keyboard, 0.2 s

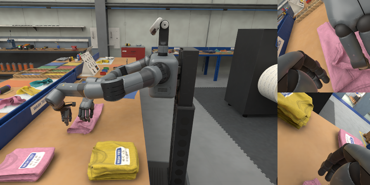R -301 515 933, 0 100 1, -23 1 -97, 27, tips 17 25 123, 26 69 125, 6 68 125, -15 69 121. L -427 526 909, 0 100 0, 18 0 -98, 27, tips 17 -25 124, 25 -69 125, 6 -69 125, -15 -69 121. Base. Camera 606, 0 35 94, 100 -1 0

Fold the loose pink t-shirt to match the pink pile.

R> a1 f13 s8 x1 L> d1 f12 w1 x1
